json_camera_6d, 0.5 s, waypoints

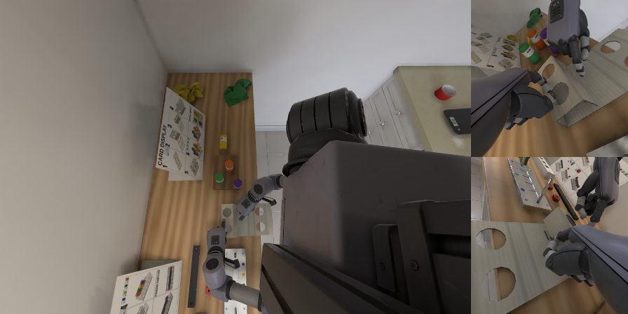R 56 272 915, 1 34 94, -70 67 -23, 0, tips 33 78 94, 26 104 123, 5 40 64, -11 38 59, -27 36 55. L -64 370 838, 0 36 93, 5 93 -36, 0, tips 33 -78 94, 27 -113 120, 5 -40 64, -11 -38 59, -27 -36 55. Base. Camera 1854, 0 -34 -94
{"right": {"position": [0.056, 0.272, 0.915], "rotation": [0.710, 0.660, -0.244, -0.704, 0.672, -0.231], "gripper": 0.000, "thumb": [0.033, 0.078, 0.094], "index": [0.026, 0.104, 0.123], "middle": [0.005, 0.040, 0.064], "ring": [-0.011, 0.038, 0.059], "little": [-0.027, 0.036, 0.055]}, "left": {"position": [-0.064, 0.370, 0.838], "rotation": [0.999, -0.048, 0.018, 0.052, 0.931, -0.361], "gripper": 0.000, "thumb": [0.033, -0.078, 0.094], "index": [0.027, -0.113, 0.120], "middle": [0.005, -0.040, 0.064], "ring": [-0.011, -0.038, 0.059], "little": [-0.027, -0.036, 0.055]}, "base": [0.000, 0.000, 0.000]}

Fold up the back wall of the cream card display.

{"right": {"position": [0.039, 0.277, 0.931], "rotation": [0.708, 0.665, -0.237, -0.703, 0.629, -0.333], "gripper": 0.000, "thumb": [0.033, 0.078, 0.094], "index": [0.026, 0.111, 0.121], "middle": [0.005, 0.039, 0.065], "ring": [-0.011, 0.037, 0.059], "little": [-0.026, 0.036, 0.056]}, "left": {"position": [-0.064, 0.372, 0.843], "rotation": [0.999, -0.047, 0.020, 0.051, 0.928, -0.370], "gripper": 0.000, "thumb": [0.033, -0.078, 0.094], "index": [0.027, -0.109, 0.121], "middle": [0.005, -0.040, 0.064], "ring": [-0.012, -0.038, 0.059], "little": [-0.027, -0.036, 0.055]}, "base": [0.000, 0.000, 0.000]}
